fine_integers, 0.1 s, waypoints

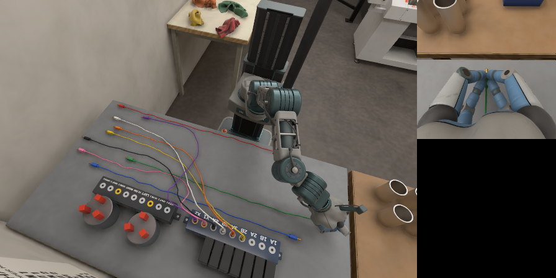R 602 471 63, -6 67 -74, 75 -46 -47, 9, tips 0 -12 157, 13 0 158, 0 16 158, -15 0 158. Base. Camera 929 117 806, -52 -22 -83, -42 91 2
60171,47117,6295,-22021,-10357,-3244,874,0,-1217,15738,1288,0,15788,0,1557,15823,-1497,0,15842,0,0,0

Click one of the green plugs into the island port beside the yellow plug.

60164,47150,6419,-22113,-10241,-3185,0,0,-1235,15714,1293,0,15764,0,702,15438,-548,0,15392,-6,2,1
